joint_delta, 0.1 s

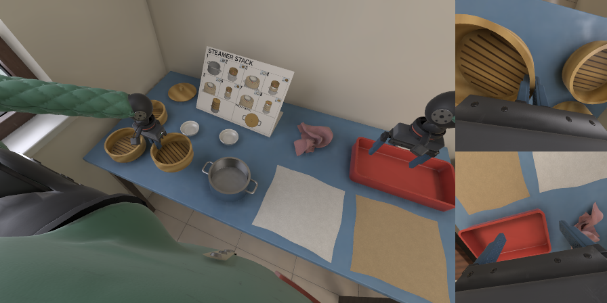R joints 102 57 -121 116 86 -68 58, 675 -301 204, 0 0 -100, 0 100 0, 110. L joints 6 90 -40 129 66 -64 44, 449 502 91, 0 0 -100, 1 100 0, 8. Torso joints 806. Base. Head 25 55. Camera 126 33 754, 52 24 -82, 42 -91 0

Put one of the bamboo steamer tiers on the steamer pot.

R500499500500500500500500 L512517512519526488503497 B500500500 E500500
